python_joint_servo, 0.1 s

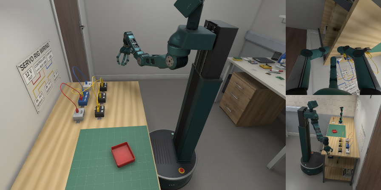R joints 57 64 61 0 -108 -136, 438 -432 128, 26 43 -87, 6 89 46, 27, tips 0 -22 152, 19 11 152, -19 11 152. Torso joints 485. Base. Camera 324 857 701, -6 -82 -57, -100 3 6
arm.servo_j([0.998, 1.111, 1.067, 0.007, -1.878, -2.369])
arm.gripper.move(0.027)
arm.move_thumb(0.000, -0.022, 0.152)
arm.move_index(0.019, 0.011, 0.152)
arm.move_middle(-0.019, 0.011, 0.152)
torso.move(0.485)
base.move(0.000, 0.000, 0.000)

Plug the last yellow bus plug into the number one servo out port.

finish()
